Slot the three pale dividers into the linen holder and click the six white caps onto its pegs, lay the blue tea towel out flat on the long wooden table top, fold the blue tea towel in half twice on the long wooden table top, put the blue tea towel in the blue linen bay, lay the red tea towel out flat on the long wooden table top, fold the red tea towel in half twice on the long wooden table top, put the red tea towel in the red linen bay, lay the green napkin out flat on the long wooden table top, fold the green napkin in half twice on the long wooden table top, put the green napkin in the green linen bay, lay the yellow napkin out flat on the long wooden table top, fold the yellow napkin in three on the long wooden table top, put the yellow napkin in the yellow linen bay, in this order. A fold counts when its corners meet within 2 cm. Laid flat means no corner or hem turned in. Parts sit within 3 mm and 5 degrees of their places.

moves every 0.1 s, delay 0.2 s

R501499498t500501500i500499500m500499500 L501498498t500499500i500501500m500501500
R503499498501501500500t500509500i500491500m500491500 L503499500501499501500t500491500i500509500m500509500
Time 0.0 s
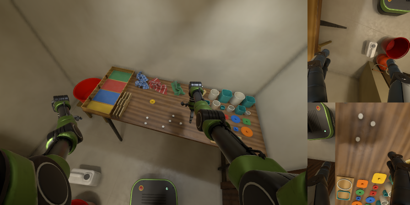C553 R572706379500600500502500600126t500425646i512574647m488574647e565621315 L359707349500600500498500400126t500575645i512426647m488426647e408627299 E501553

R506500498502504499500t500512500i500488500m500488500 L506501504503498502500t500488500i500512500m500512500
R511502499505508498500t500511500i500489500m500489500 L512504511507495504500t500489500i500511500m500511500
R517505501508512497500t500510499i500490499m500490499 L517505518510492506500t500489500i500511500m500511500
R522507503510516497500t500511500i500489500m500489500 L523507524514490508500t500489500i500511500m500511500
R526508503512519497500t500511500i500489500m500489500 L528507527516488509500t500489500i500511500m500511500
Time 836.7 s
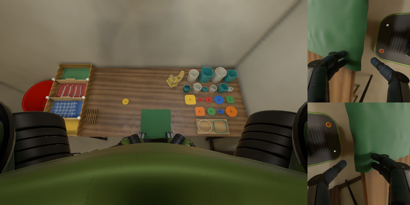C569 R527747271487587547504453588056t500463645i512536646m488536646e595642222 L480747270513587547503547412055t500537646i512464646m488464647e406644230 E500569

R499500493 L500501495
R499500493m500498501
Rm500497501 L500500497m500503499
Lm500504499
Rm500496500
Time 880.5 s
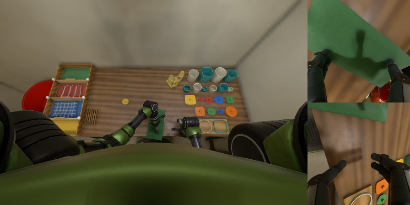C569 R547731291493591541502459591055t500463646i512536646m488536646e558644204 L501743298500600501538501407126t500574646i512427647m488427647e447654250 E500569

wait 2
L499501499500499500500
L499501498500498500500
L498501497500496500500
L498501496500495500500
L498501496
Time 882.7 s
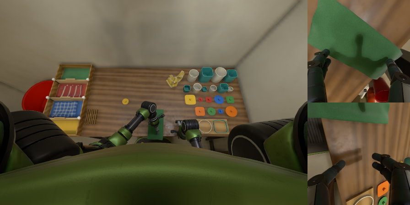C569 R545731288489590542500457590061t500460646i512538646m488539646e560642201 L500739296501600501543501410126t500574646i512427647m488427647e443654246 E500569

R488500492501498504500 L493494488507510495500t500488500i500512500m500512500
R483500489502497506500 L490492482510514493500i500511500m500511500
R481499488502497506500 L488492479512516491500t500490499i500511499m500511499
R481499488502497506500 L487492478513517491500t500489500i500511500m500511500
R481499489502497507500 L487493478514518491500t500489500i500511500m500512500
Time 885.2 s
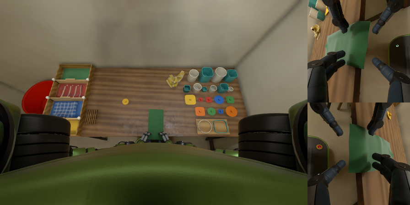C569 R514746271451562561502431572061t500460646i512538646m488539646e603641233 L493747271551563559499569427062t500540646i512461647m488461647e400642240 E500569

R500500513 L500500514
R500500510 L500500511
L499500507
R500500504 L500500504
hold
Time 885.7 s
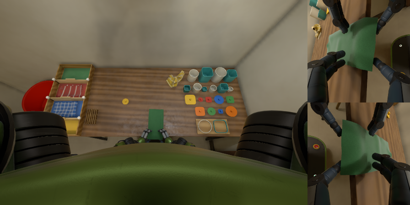C569 R513746277450562561501430572061t500460646i512538646m488539646e595642224 L491747277550563560500569428062t500540646i512461647m488461647e404643229 E500569

hold
hold
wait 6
R501498501 L500498500
R501497501 L500496500
R501495501 L500495501
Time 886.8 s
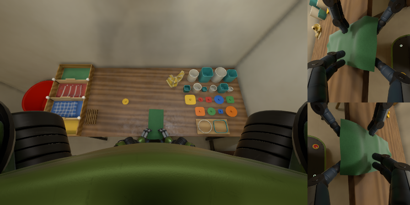C569 R513746277450562561501430572061t500460646i512538646m488539646e594642222 L491747277550563560500569428062t500540646i512461647m488461647e405643228 E500569

R500494500 L500495501
R500494500 L500494501
R500494500 L500493501
R501493499 L500492500
R500492499 L500492499
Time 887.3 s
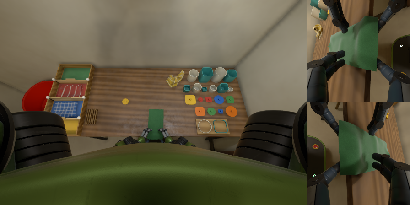C569 R513744278450562561501430572061t500460646i512538646m488539646e594641221 L492745278550563560500569428062t500540646i512461647m488461647e405643227 E500569

R500491499 L500492498
R500491499 L500491498
R500491498 L500492499
R500491498 L500491499
R500491498 L500491499
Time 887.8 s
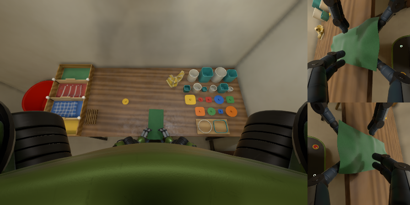C569 R513741277450562561501430572061t500460646i512538646m488539646e596640220 L491742277550563560500569428062t500540646i512461647m488461647e403642227 E500569

R500491499 L500491499
R500491499 L500491500
R500492499 L500492500
hold
R500497500
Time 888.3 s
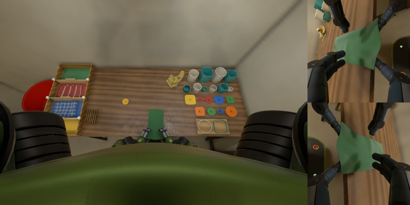C569 R513738277450562561501430572061t500460646i512538646m488539646e599639220 L491738277550563560500569428062t500540646i512461647m488461647e401641226 E500569

hold
hold
hold
R500501499t500504500i500496500m500496500 Lt500496500i500504500m500504500
R500502498t500505500i500495500m500495500 L499501499t500495500i500505500m500505500
Rt500505500m500495500 L499502498t500495500i500505500m500505500
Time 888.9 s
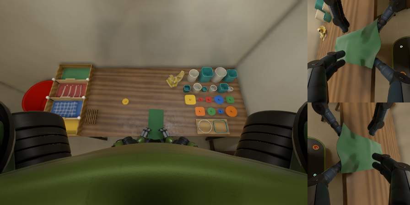C569 R513737277450562561501430572061t500460646i512538646m488539646e599638220 L491737277550563560500569428062t500540646i512461647m488461647e400640226 E500569

R500502498t500505500i500495500m500495500 L499503498t500495500i500505500m500505500
R500502498t500505500i500495500m500495500 L500503498t500495500i500505500m500505500
R499502497t500505500i500495500m500495500 L500502498t500495500i500505500m500505500
R500502497t500505500i500495500m500495500 L501502497t500495500i500505500m500505500
R500503497t500505500i500495500m500495500 Lt500495500i500505500m500505500
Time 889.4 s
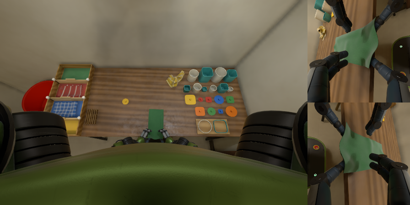C569 R513738276450562561501430572046t500468646i512531646m488531647e600639222 L491738277550562560500569428047t500533646i512469647m488468647e400640227 E500569

Rt500505500i500495500m500495500 L501502498t500495500i500505500m500505500
R500503497t500505500i500495500m500495500 L500502498t500495500i500505500m500505500
R500502497t500505500i500495500m500495500 L500503498t500495500i500505500m500505500
R500502497t500505500i500495500m500495500 L500503497t500495500i500505500m500505500
R500502497t500505500i500495500m500495500 Lt500495500i500505500m500505500
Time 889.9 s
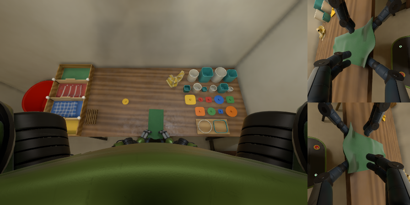C569 R513739275450562561501430572032t500475646i512524646m488524647e601639224 L491739276550563560500569428033t500525646i512476647m488476647e399641229 E500569

R500502497t500505500i500495500m500495500 L500502498t500495500i500505500m500505500
R500502497t500505500i500495500m500495500 L500502498t500495500i500505500m500505500
R500503497t500505500i500495500m500495500 L500502497t500495500i500505500m500505500
R500503497t500505500i500495500m500495500 L501503497t500495500i500505500m500505500
R499503497t500505500i500495500m500495500 L500503497t500495500i500505500m500505500
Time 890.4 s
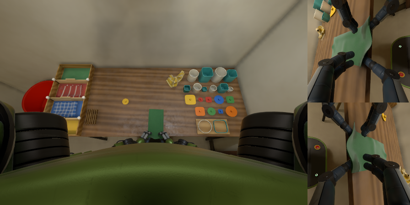C569 R513740274450562561501430572017t500483646i512517646m488517647e603639228 L491740275550563560500569428018t500518646i512483647m488483647e399641231 E500569

R499503497t500505500i500495500m500495500 L500503497t500495500i500505500m500505500
R499503497t500505500i500495500m500495500 L500503497t500495500i500505500m500505500
R500502497t500505500i500495500m500495500 L500503497t500495500i500505500m500505500
R500502497t500505500i500495500m500495500 L500503497t500495500i500505500m500505500
R500502497t500506500i500495500m500495500 L500503497t500495500i500505500m500505500
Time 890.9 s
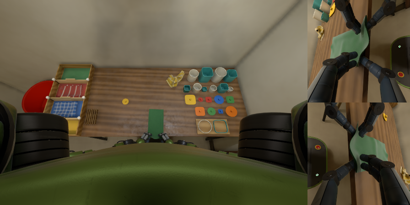C569 R513741273450562561501430572003t500490646i512510647m488510647e604639231 L491741274550562560500569428004t500510646i512490647m488490647e398641233 E500569

R500503497t500506500i500494500m500494500 Lt500494500i500505500m500506500
R500503497t500502499i500493499m500493499 L500502497t500494500i500506500m500506500
R500503497i500492498m500491498 L500502497t500496499i500507499m500507499
Rt500509496i500494497m500494497 Lt500493497i500506498m500506498
Rt500513495i500493496m500493496 Lt500489495i500509496m500509496
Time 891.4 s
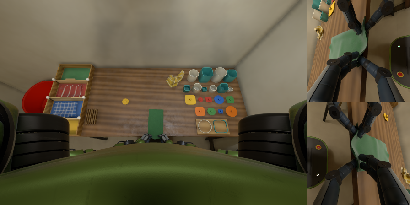C569 R513742272450562561501430572000t500490648i512507648m488508649e604639235 L491742273550563560500569428000t500507648i512493648m488493649e398641236 E500569

Li500508496
hold
Ri500492497
hold
R500499500 L499500500
R501497502498500499500 L499497503498500501500
R501493505496500499500 L499493505496500501500
